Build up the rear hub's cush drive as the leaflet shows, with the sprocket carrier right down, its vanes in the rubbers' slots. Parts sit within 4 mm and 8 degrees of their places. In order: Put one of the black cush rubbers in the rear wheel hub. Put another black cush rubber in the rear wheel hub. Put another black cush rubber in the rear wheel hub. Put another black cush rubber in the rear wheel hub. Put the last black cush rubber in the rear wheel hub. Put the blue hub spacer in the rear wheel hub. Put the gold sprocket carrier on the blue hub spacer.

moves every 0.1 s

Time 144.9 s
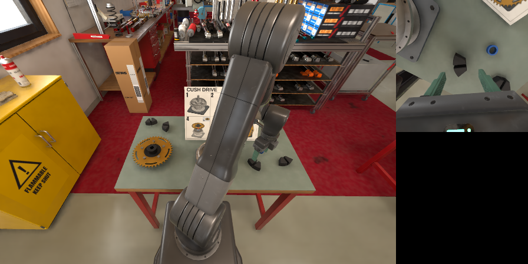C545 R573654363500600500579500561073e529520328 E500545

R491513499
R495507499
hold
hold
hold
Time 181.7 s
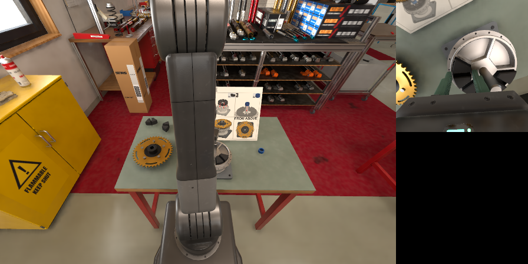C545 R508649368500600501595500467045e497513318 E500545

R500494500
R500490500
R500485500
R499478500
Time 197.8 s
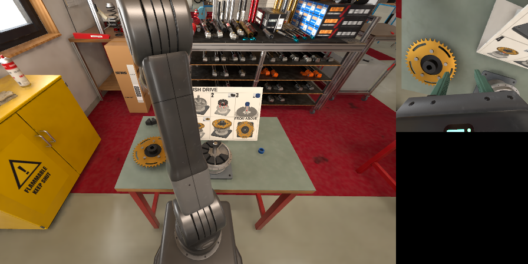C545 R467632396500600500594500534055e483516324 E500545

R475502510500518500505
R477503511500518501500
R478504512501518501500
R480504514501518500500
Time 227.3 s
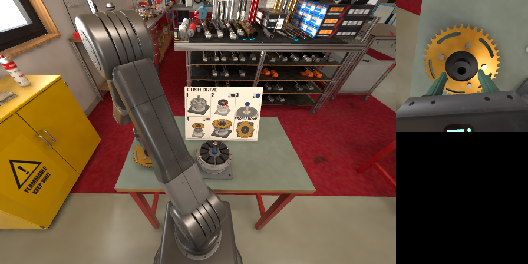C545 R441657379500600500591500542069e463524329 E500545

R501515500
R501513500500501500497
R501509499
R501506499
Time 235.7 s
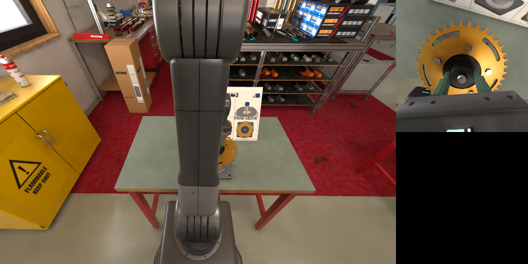C545 R520640365500600500595500530050e501510308 E500545

R500503499
R500502499
R500502499
R500503499
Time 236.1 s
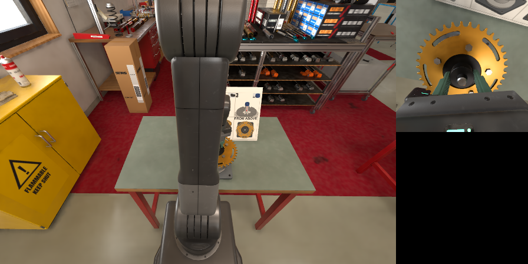C545 R520641365500600500595500530050e501510310 E500545

R500505499
R500506499
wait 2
R500503499
R500502499500500500518
R500501499
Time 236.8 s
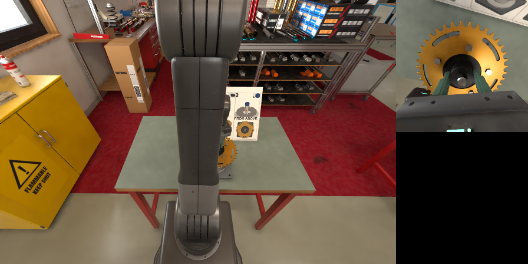C545 R520641365500600500595500530050e501510310 E500545

R500500499500500500523
hold
R500499499500500500515
R500495500
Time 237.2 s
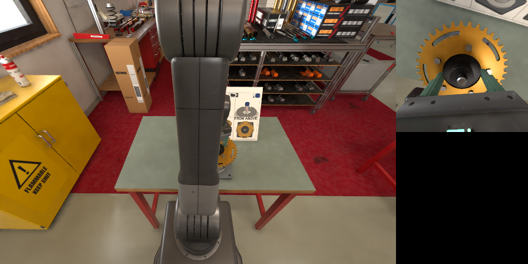C545 R520641364500600500595500530087e501510310 E500545

R500489500500500500522
R501481500
R507471502
R502466498
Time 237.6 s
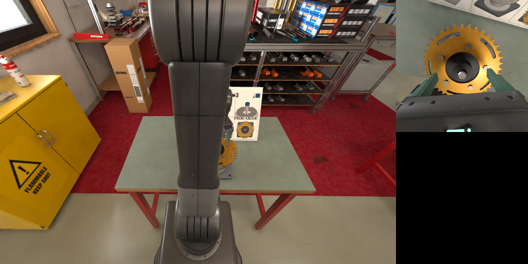C545 R520634365500600500595500530109e501509303 E500545

R499463497
R499461496
R499463494
R499468494
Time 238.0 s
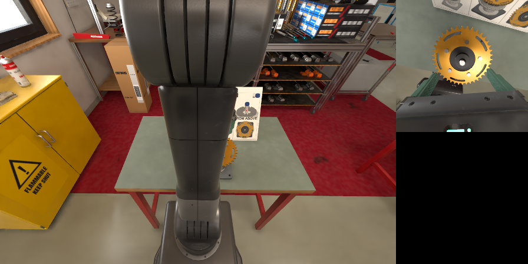C545 R519617363500600500595500530109e500508288 E500545

R500475495
R500483497
R500489498
R500494499
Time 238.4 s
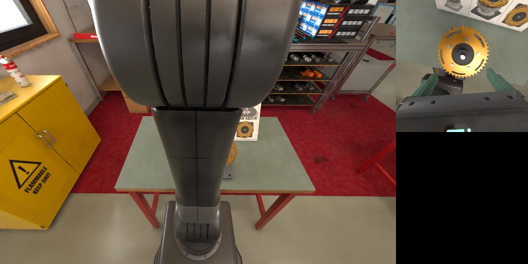C545 R519608361500600500595500530109e500508281 E500545

hold
hold
hold
hold
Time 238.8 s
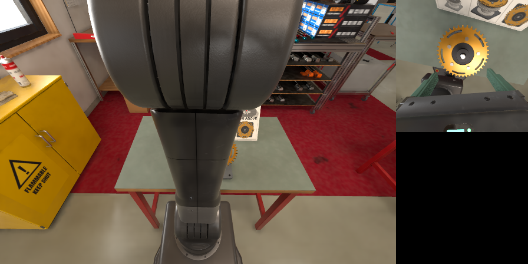C545 R520608361500600500595500530109e500508281 E500545

hold
hold
hold
hold
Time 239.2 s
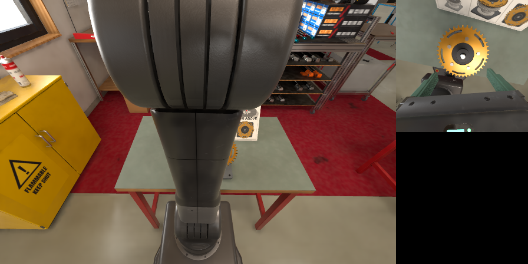C545 R520608361500600500595500530109e500508281 E500545

done
